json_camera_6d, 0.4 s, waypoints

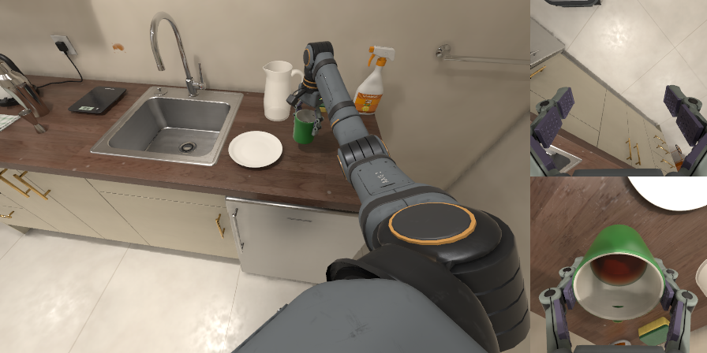R 144 -180 771, 0 64 76, -62 -60 50, 76. L -479 205 242, 0 65 76, -80 45 -39, 106. Camera 574, 0 -65 -76
{"right": {"position": [0.144, -0.180, 0.771], "rotation": [-0.785, 0.473, -0.400, -0.619, -0.601, 0.505], "gripper": 0.076}, "left": {"position": [-0.479, 0.205, 0.242], "rotation": [0.596, 0.611, -0.521, -0.803, 0.452, -0.389], "gripper": 0.106}}

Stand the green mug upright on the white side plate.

{"right": {"position": [-0.003, -0.168, 0.761], "rotation": [-0.875, 0.369, -0.314, -0.484, -0.672, 0.560], "gripper": 0.063}, "left": {"position": [-0.479, 0.206, 0.242], "rotation": [0.596, 0.612, -0.520, -0.803, 0.453, -0.387], "gripper": 0.106}}
